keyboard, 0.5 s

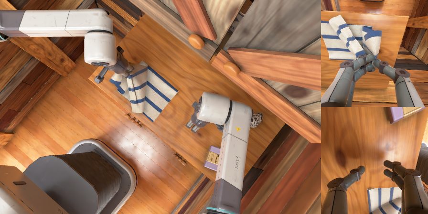R 132 937 89, 0 100 0, -63 0 -77, 42, tips 0 -30 146, 12 29 147, -12 29 147. L -132 891 256, 9 99 11, -78 0 63, 0, tips 0 6 143, 12 -7 145, -12 -7 145. Camera 997, 0 99 13, 100 0 0

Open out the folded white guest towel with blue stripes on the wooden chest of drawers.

R> a97 f15 w41 L> a81 f39 w65 k3 j2
